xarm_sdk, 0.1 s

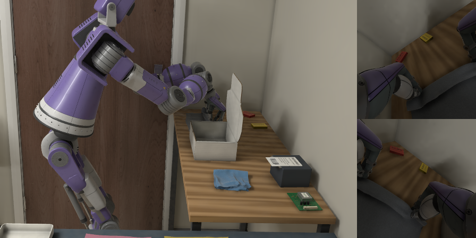R 571 52 33, -18 4 -98, 97 -17 -18, 0, tips 15 38 126, 21 51 126, 5 49 126, -12 47 122. L 605 220 31, -18 2 -98, -98 11 18, 0, tips 14 -46 123, 21 -50 125, 4 -48 124, -13 -47 122. Base. Camera -144 -1826 748, 26 91 -33, 96 -26 6
right.set_servo_cartesian([570.7, 52.0, 32.9, -169.5, -0.3, 79.7])
right.set_gripper_position(0)
right.move_thumb(15.5, 37.6, 125.6)
right.move_index(20.9, 50.7, 125.7)
right.move_middle(4.5, 48.8, 126.2)
right.move_ring(-12.3, 47.2, 121.9)
left.set_servo_cartesian([604.8, 220.3, 31.4, 169.6, -0.1, -96.4])
left.set_gripper_position(0)
left.move_thumb(13.5, -45.9, 123.4)
left.move_index(20.7, -49.7, 125.4)
left.move_middle(4.5, -47.8, 124.1)
left.move_ring(-12.8, -47.5, 121.6)
base.move(0.0, 0.0, 0.0)

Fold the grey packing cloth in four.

right.set_servo_cartesian([559.1, 54.4, 41.8, -172.2, -0.4, 79.7])
right.move_thumb(17.4, 60.4, 116.8)
right.move_index(19.6, 37.7, 120.8)
right.move_middle(4.8, 42.6, 123.0)
right.move_ring(-12.3, 47.9, 121.8)
left.set_servo_cartesian([592.7, 224.0, 43.3, 171.8, 0.0, -95.9])
left.move_thumb(16.7, -60.8, 116.6)
left.move_index(19.7, -38.9, 120.8)
left.move_middle(4.7, -44.6, 122.4)
left.move_ring(-12.8, -48.1, 121.6)
